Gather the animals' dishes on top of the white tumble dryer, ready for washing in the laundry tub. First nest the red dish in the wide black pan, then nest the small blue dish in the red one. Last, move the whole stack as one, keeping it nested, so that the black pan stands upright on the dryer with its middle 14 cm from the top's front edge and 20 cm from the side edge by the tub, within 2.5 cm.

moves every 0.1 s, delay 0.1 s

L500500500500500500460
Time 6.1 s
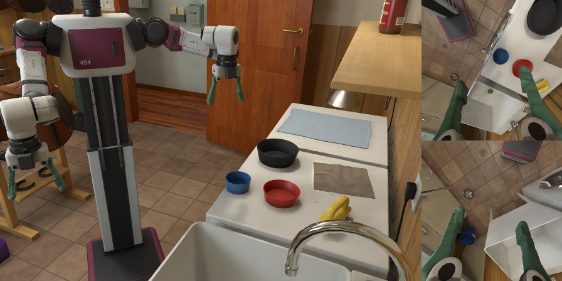C526 R390629428500600500593500536100e371591484 L513603526500600500593500536100e516572584

L503512498499501499460
L509530494496503497460
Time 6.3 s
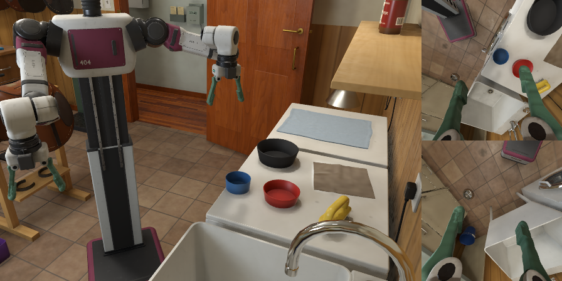C526 R390629428500600500593500536100e371591484 L513605526501600499594500535100e515574584

L513543491494503495500
L515548489494503494460
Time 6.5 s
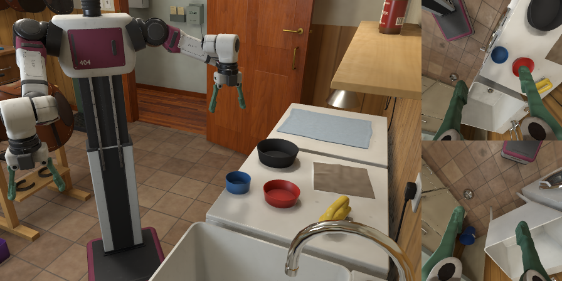C526 R390629428500600500593500536100e371591484 L516614524503600495594498533092e511584584

L516549487495504493460
L518548487495504493460
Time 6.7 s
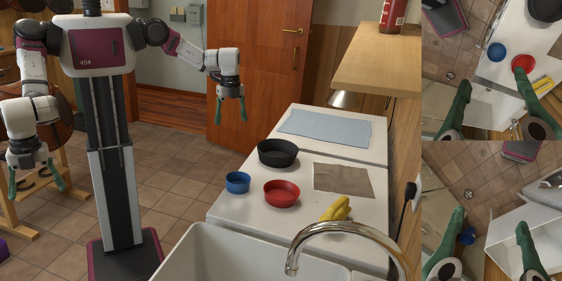C526 R391629428500600500593500536100e371591484 L520625521507599491595496530075e504596582

L521547486495504493460
L524546484494504493462
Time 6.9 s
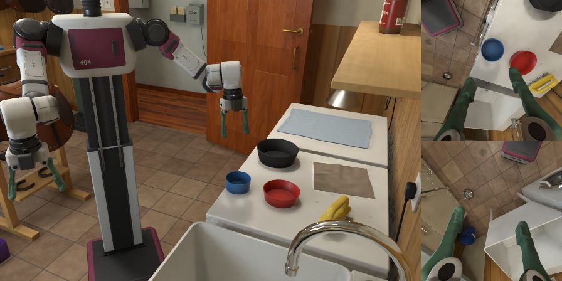C526 R390629428500600500593500536100e371591484 L524635518511599487596493528057e498603580

L525546482494504493500
L527545480494504493500
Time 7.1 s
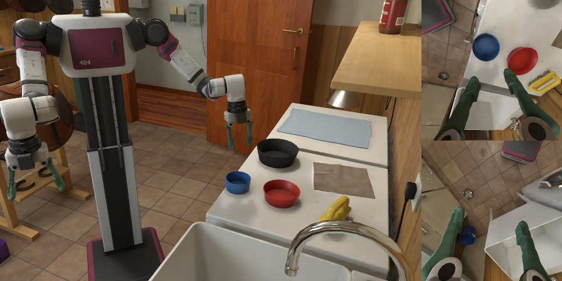C526 R390629428500600500593500536100e371591484 L530645514514597483596490525039e493607577

L528543479494504492500
L528540479494504492500
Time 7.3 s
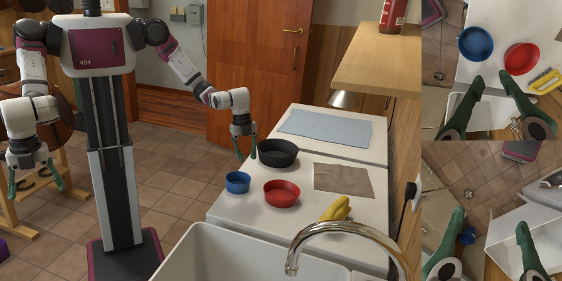C526 R391629428500600500593500536100e371591484 L536655510518596478597487522028e491609572

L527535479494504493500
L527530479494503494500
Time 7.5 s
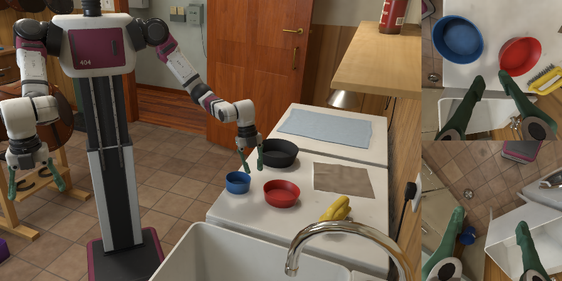C526 R391629428500600500593500536100e371591484 L542663505521594474597484520028e490609566

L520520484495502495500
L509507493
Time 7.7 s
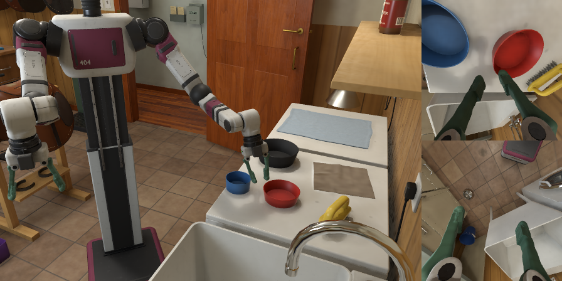C526 R391629428500600500593500536100e371591484 L547668501523593471597482519028e490607561

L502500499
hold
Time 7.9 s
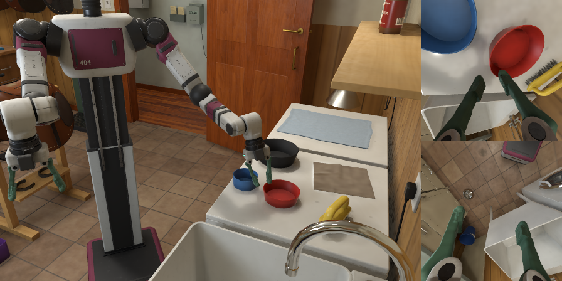C526 R391630428500600500593500536100e371591484 L547669501524592470596481519028e490607560

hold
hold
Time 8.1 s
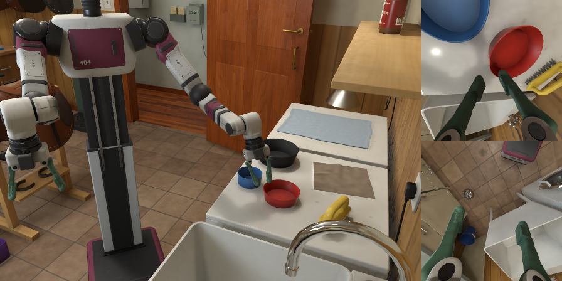C526 R390629428500600500593500536100e371591484 L547668501525592470596480519028e490607560

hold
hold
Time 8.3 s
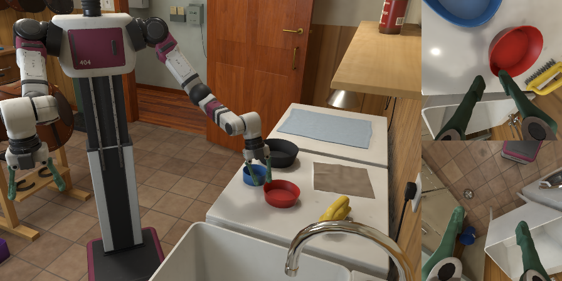C526 R391629428500600500593500536100e371591484 L547668501525592470596480519028e490607561

L504513500
L507525500500500500482
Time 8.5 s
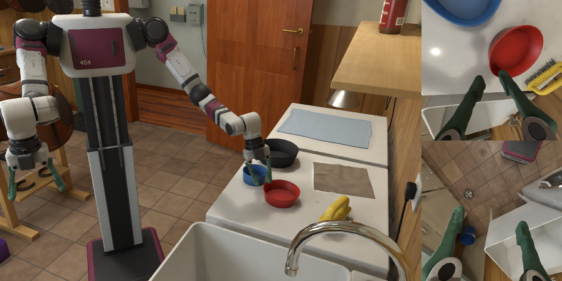C526 R391629428500600500593500536100e371591484 L548671501525592470596480519028e490607559

L507526500
L505520500
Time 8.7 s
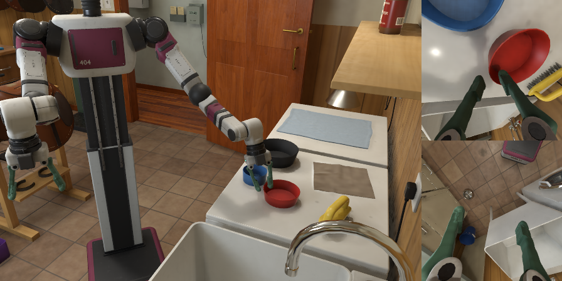C526 R391629428500600500593500536100e371591484 L549677501524592470596481519028e490604553

L502511500
hold
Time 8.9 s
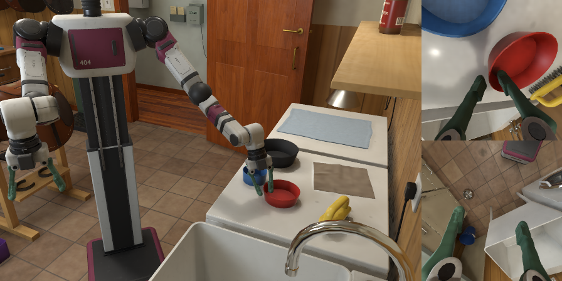C526 R391629428500600500593500536100e371591484 L550679501524592470596481519016e490602549

L500500501
L500499501500500499490
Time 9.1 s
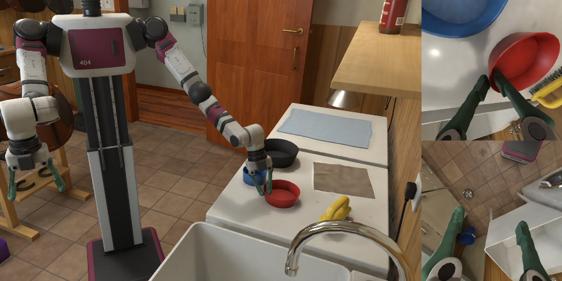C526 R391629428500600500593500536100e371591484 L550680501525592470596480519010e490602549

hold
hold
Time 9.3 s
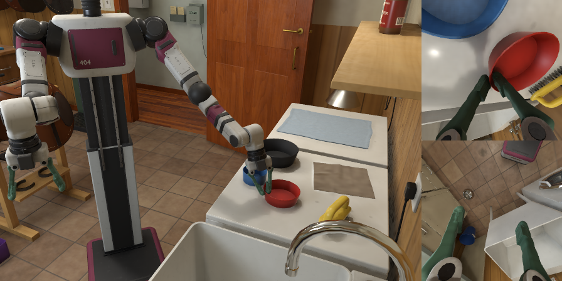C526 R390629428500600500593500536100e371591484 L550679501525592470596480519004e489603550

hold
hold
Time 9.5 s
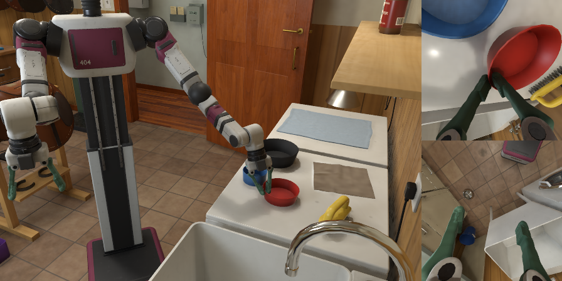C526 R391629428500600500593500536100e371591484 L550679501525592470596480519003e489603550

hold
L500498501
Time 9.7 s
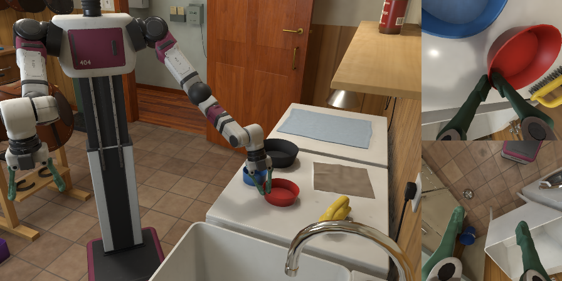C526 R391629428500600500593500536100e371591484 L550679501525592470596480519003e489603550

L501487504500497501500
L503475508500494500500
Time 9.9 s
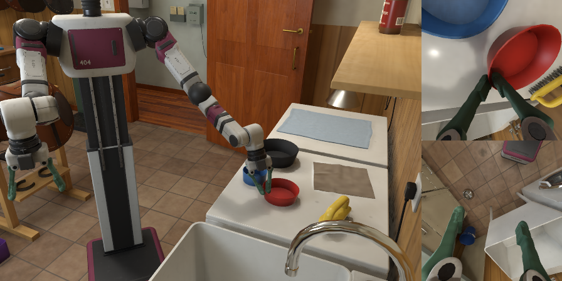C526 R391629428500600500593500536100e371591484 L550677502525592470596480521003e490604553

L505470520500491500500
L507471534500487500500
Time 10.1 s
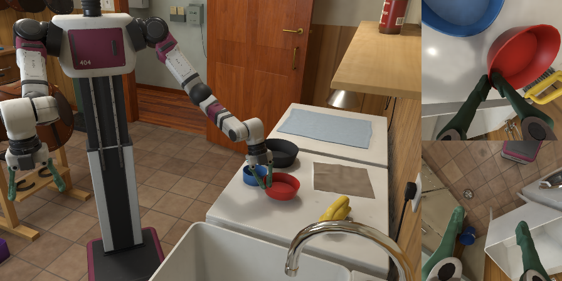C526 R391630428500600500593500536100e371591484 L551671506528592472594480527003e491607561

L509476544500486500500
L510481549500486500500
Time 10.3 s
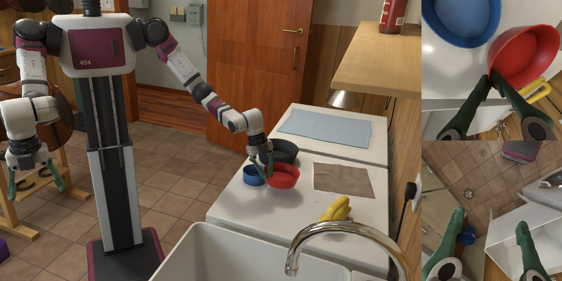C526 R390629428500600500593500536100e371591484 L553665515531592476591479537003e492608572

L511485551500485501500
L512489553500485501500
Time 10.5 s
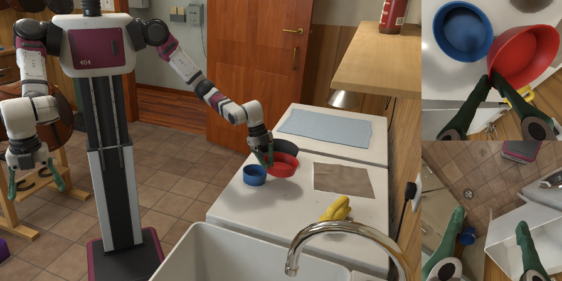C526 R391629428500600500593500536100e371591484 L555662526533592479586480547003e494607583

L511492553500486500500
L510494553500486500500
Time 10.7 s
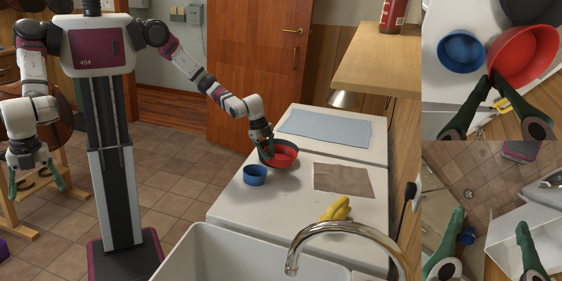C526 R391629428500600500593500536100e371591484 L558660538535592482580480556003e496603593

L511497553500485500500
L513499551500485500500
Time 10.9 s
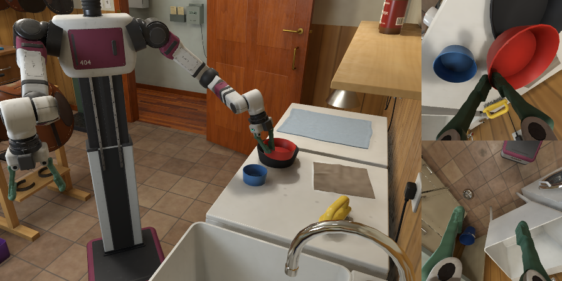C526 R391629428500600500593500536100e371591484 L560659550536592486573481565003e497599602

L513501546501487500500
L511502540501489499500
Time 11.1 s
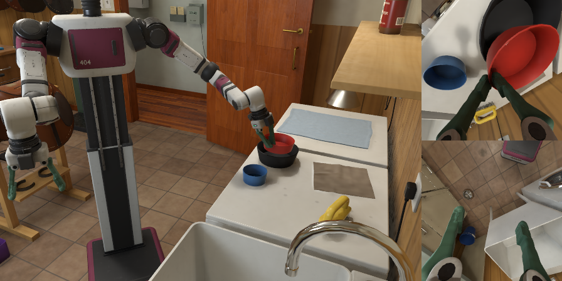C526 R390629429500600500593500536100e371591484 L563660560537592490566481572003e498595607

L507501525501493499500
L502500509
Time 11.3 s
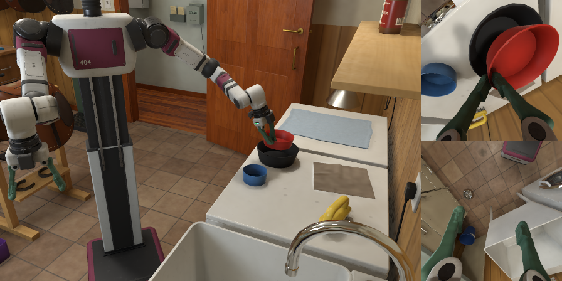C526 R391629428500600500593500536100e371591484 L565660567539592493562480576003e498593610

hold
L499500499500500500500
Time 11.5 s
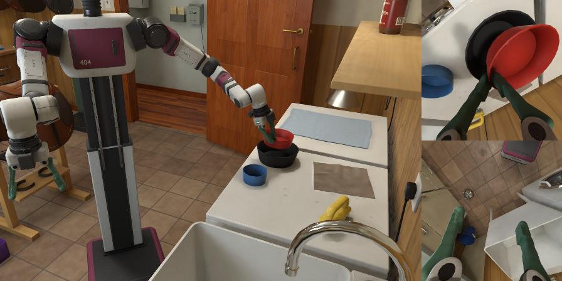C526 R391629428500600500593500536100e371591484 L565660567539592493562480576003e498593610

hold
L500500500
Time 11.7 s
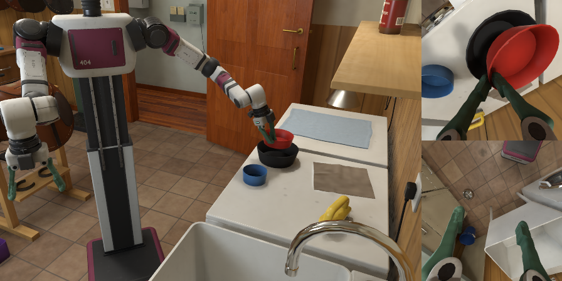C526 R390629428500600500593500536100e371591484 L565660567538592493562480576003e498593610

L502510499499500501500
L504523496498500502500
